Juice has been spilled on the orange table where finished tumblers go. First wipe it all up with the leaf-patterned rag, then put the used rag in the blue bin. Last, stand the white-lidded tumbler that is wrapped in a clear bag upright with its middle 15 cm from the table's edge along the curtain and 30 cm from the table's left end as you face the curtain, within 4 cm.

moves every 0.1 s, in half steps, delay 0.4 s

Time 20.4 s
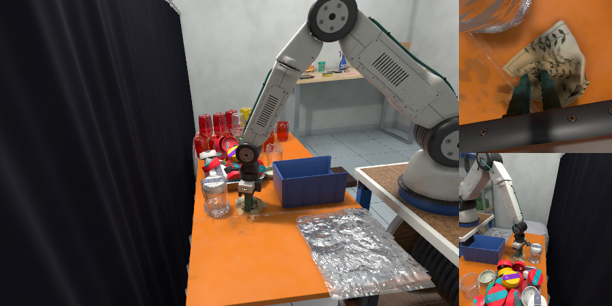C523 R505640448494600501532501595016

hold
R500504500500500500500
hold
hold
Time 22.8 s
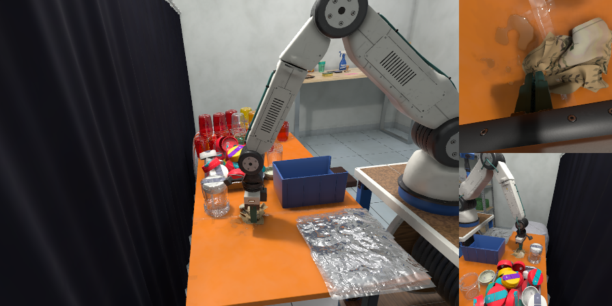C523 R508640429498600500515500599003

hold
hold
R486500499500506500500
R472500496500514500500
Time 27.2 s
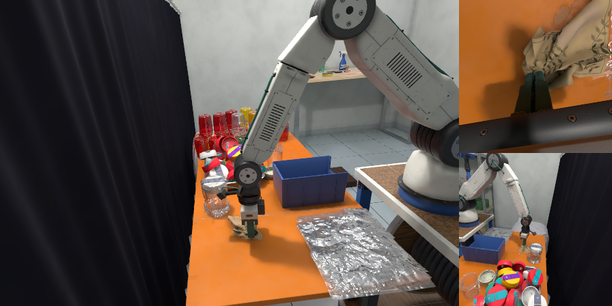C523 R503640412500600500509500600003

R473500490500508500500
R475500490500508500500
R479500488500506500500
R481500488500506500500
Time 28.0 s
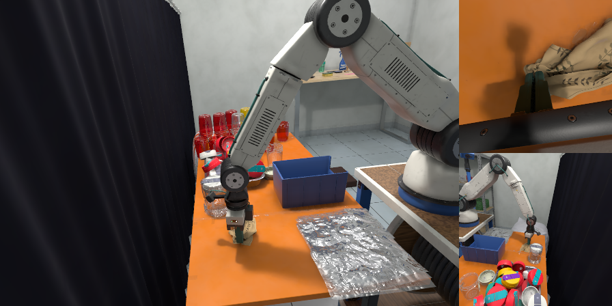C523 R494640407500600501519499598003

R515500489500494500500
R521500490500490500500
R525500490500488500500
R527500490500488500500
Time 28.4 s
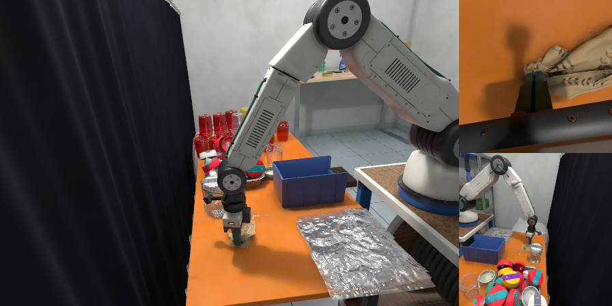C523 R493640404500600500521500598003

R529500488500488500500
R529500488500488500500
R525500490500488500500
R521500490500490500500
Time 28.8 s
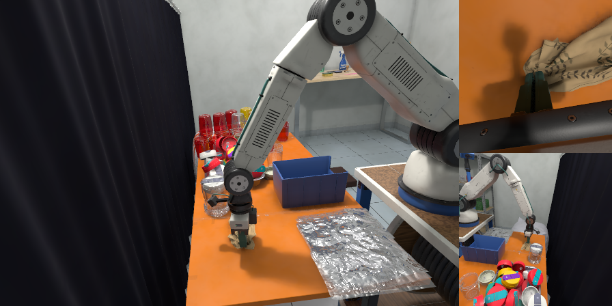C523 R498640402500600500513500599003

R513500487500492500500
R509500485500492500500
R507500485500494500500
R507500485500496500500
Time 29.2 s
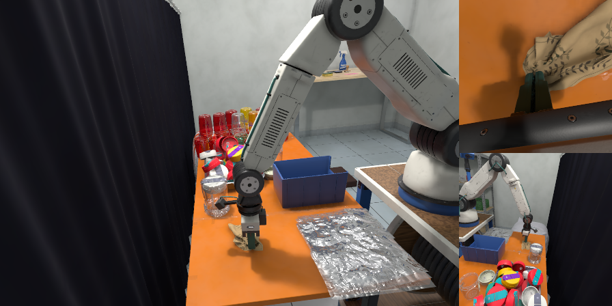C523 R503640400500600500504500600003

R505500484500496500500
R503500484500496500500
R503500482500496500500
R504500480498496500500
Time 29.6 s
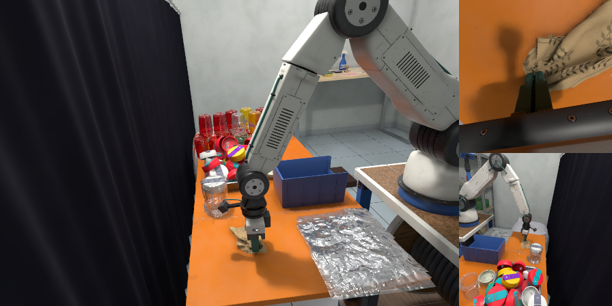C523 R505640397500600500499500600003

R504500480498496500500
R501500482
R502500480500498500500
R501500482
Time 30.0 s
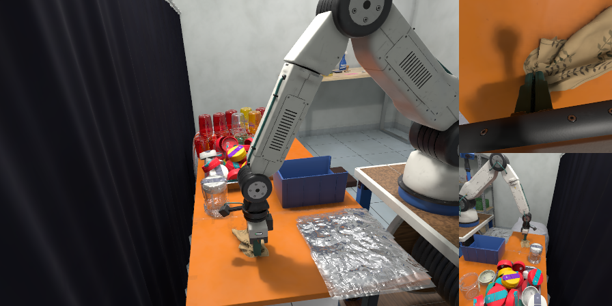C523 R506640393500600500496500600003

R501500488
hold
hold
hold
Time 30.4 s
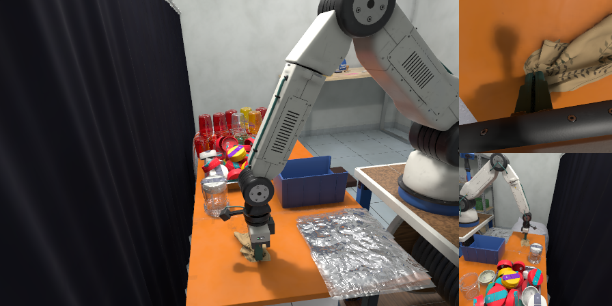C523 R507640388500600500494500600003

R500478502
R500458504
R500454504
R500462506
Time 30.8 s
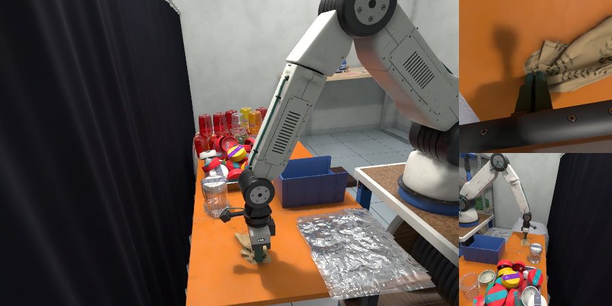C523 R507640387500600500494500600003

R497472508
R497482512
R496488522502502498500
R495494534502504500500
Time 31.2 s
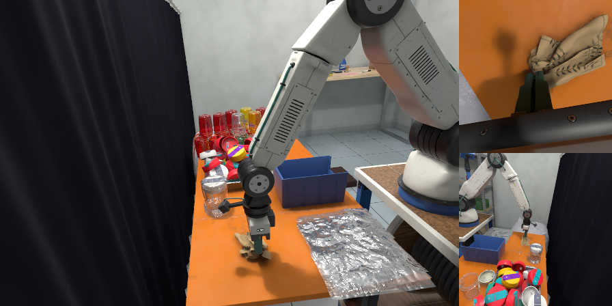C523 R507632388499600500494500600003

R494500544502508500500
R494500554504510500500
R491500557504510500500
R491502557504510500500
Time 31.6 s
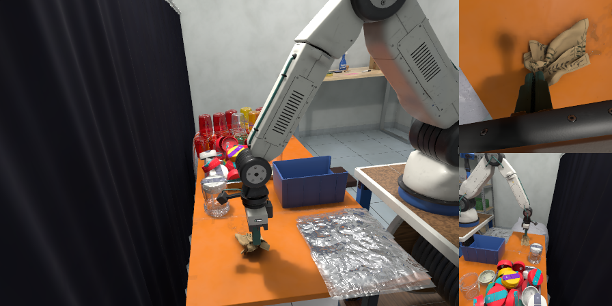C523 R506628392500600500495500600003

R494508554506510500500
R494512550508510501500
R492518548510510503500
R490524545512510503500
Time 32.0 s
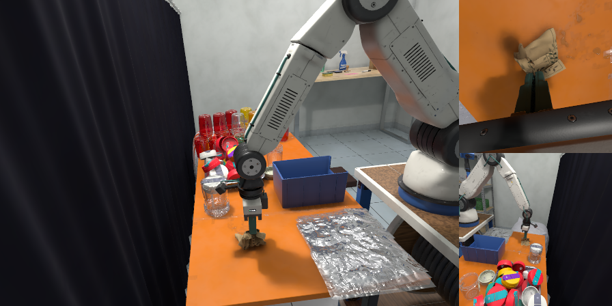C523 R504628404500600502503498600003

R493526542512508503500
R493524536510508505500
R491518531510508505500
R492512525510508503500
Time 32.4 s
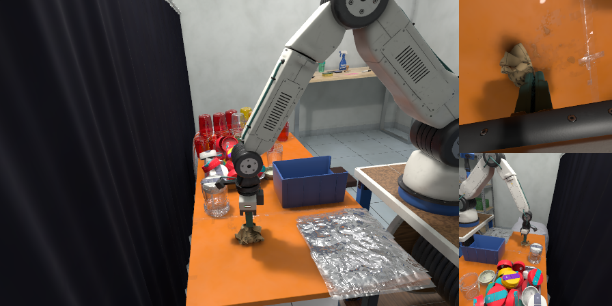C523 R503632415499600508511492599003

R490506521510508503500
R488504519510508505500
R489502515510506505500
R491502513510506503500
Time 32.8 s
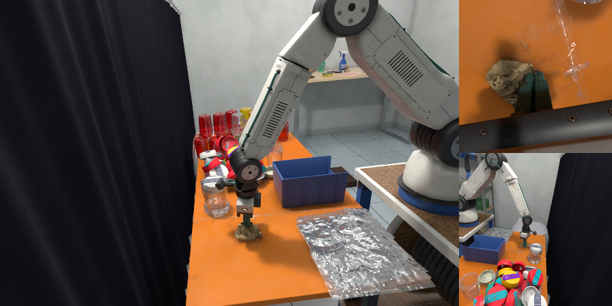C523 R501637423497599516517485597003

R491502513508506503500
R491502513506504502500
R493500513504504502500
R497500514504504502500
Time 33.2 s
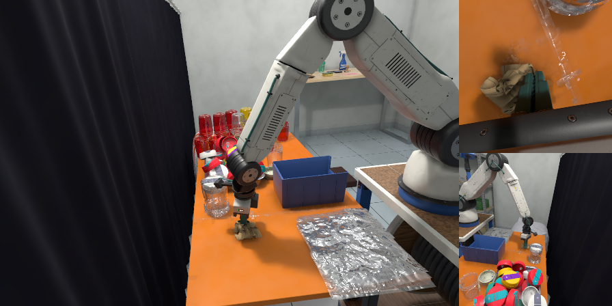C523 R499638427496597523523478595003

R503502514502502500500
R509502513
R515500513
R521500514500500498500
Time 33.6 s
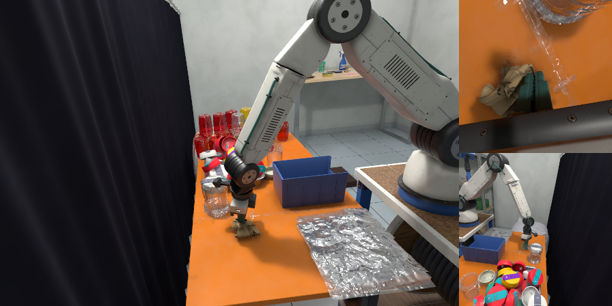C523 R497638430495596527527475593003

R527500514
R529500514500500498500
R529500514500500498500
R527502514500500496500
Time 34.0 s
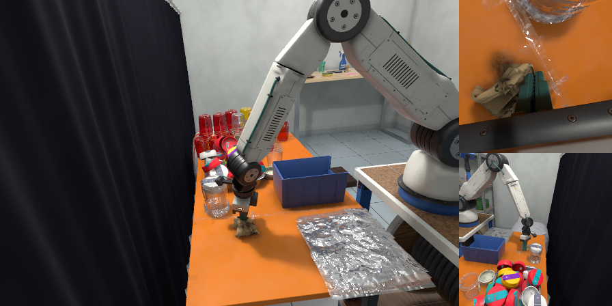C523 R499638433495596528527475593003

R523500514
R519500516
R511500515
R503500514
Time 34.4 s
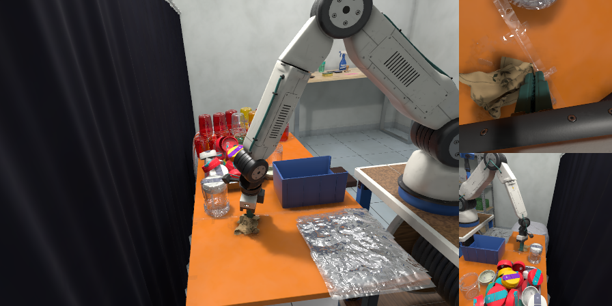C523 R505638436497596528527474593003

R497500514
R493500513
R491500515
R489500515500500500500
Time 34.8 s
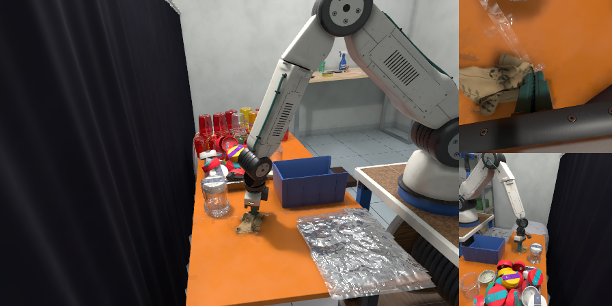C523 R509638439498596527527474593003

R489500515
R489500515
R489500515
R491500515
